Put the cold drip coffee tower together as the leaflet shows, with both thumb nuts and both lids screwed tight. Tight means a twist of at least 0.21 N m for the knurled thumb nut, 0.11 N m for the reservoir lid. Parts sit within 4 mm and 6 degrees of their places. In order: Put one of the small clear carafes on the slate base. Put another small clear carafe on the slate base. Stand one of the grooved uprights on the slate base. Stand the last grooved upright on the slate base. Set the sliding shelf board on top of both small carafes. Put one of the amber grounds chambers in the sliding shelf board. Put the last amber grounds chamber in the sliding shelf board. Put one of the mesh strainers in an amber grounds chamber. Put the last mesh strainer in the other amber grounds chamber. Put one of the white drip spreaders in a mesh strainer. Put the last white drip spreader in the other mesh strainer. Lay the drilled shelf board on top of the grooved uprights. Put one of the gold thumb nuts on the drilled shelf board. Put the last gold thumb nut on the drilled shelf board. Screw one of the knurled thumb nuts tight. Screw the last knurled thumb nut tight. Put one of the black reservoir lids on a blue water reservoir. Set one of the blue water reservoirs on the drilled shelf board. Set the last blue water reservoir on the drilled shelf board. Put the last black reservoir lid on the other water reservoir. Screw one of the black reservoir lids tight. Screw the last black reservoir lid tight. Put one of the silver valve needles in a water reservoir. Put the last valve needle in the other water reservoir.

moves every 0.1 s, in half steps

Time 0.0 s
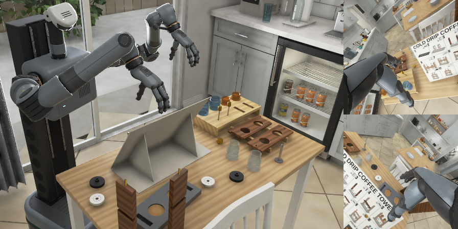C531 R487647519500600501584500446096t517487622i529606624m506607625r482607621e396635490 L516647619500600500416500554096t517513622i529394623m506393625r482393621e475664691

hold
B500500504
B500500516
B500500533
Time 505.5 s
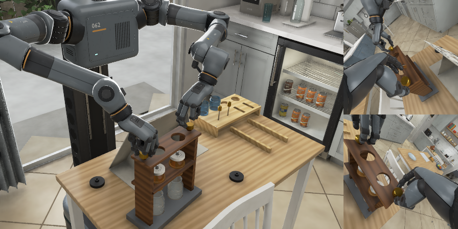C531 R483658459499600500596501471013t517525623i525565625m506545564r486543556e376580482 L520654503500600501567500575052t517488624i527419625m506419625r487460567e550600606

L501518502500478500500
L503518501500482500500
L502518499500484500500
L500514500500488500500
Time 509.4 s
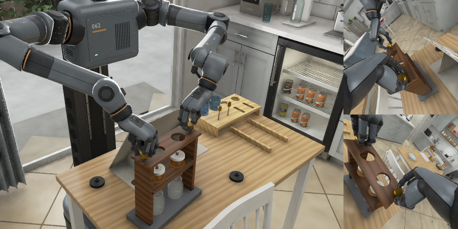C531 R483658459499600500596501471013t517525623i525565625m506545564r486543556e376580482 L520659503500600500568500573021t519473624i525435625m506437624r486457556e550601607

L498500501500516500500
L499500503500512500500
L499498503500508500500t498473491m500511495
L500498500500508500500
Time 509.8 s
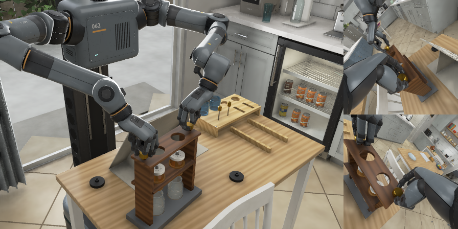C531 R483658459499600500596501471013t517525623i525565625m506545564r486543556e376580482 L520659503500600500573500568020t520473624i525435625m506437624r486457556e550602605

hold
L498498501500506500500
L498498501500508500500t497474491
L498498501500508500500
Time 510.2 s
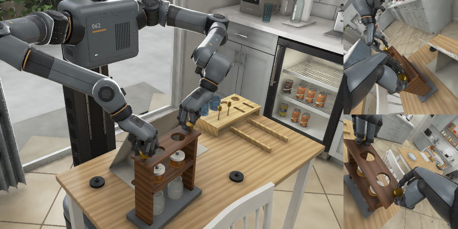C531 R483658459499600500596501471013t517525623i525565625m506545564r486543556e376580482 L520659503500600500576500565020t520473624i525435625m506437624r486457556e549602604

L500500500500506500500
L500500500500506500500t496474491
L499500503500508500500
L499500503500508500500
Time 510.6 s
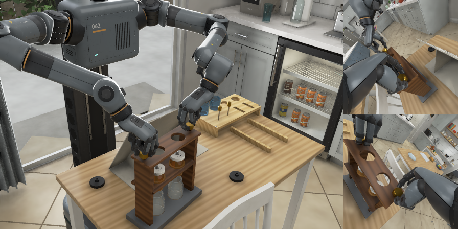C531 R483658459499600500596501471013t517525623i525565625m506545564r486543556e376580482 L520659503500600500579500561020t520473624i525435625m506437624r486457556e549603604

L498500501500506500500
L500500500500506500500
L500500500500508500500t495474491
L500500500500508500500
